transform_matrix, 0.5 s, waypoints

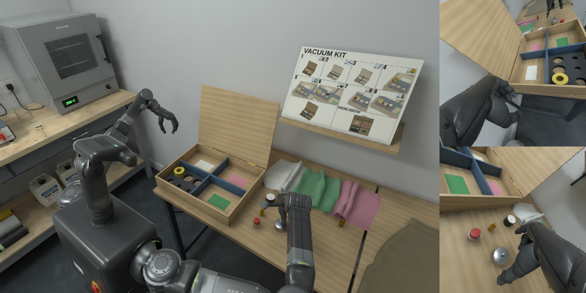R 524 -360 87, 0 0 -100, 82 57 0, 72, tips 15 -12 123, 15 106 123, 6 43 76, -10 41 65, -22 39 59. L 636 366 177, -15 -9 -98, -57 82 1, 31, tips 15 -23 124, 21 -70 125, 4 -70 125, -12 -70 121, -27 -72 109. Base. Camera -85 -551 903, 63 49 -60, 58 -81 -6
right matrix: -0.566 0.824 0.001 0.524 0.824 0.566 0.001 -0.360 0.000 0.001 -1.000 0.087; gripper: 0.072; thumb: 0.015 -0.012 0.123; index: 0.015 0.106 0.123; middle: 0.006 0.043 0.076; ring: -0.010 0.041 0.065; little: -0.022 0.039 0.059
left matrix: -0.805 -0.573 -0.149 0.636 -0.566 0.819 -0.095 0.366 0.177 0.008 -0.984 0.177; gripper: 0.031; thumb: 0.015 -0.023 0.124; index: 0.021 -0.070 0.125; middle: 0.004 -0.070 0.125; ring: -0.012 -0.070 0.121; little: -0.027 -0.072 0.109
base: 0.000 0.000 0.000

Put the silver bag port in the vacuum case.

right matrix: -0.574 0.819 0.001 0.526 0.819 0.574 0.002 -0.362 0.001 0.001 -1.000 0.070; gripper: 0.049; thumb: 0.015 0.005 0.124; index: 0.015 0.088 0.125; middle: 0.007 0.043 0.076; ring: -0.010 0.041 0.066; little: -0.021 0.039 0.059
left matrix: -0.805 -0.573 -0.149 0.636 -0.566 0.819 -0.095 0.365 0.177 0.008 -0.984 0.177; gripper: 0.032; index: 0.021 -0.070 0.126; ring: -0.012 -0.071 0.122
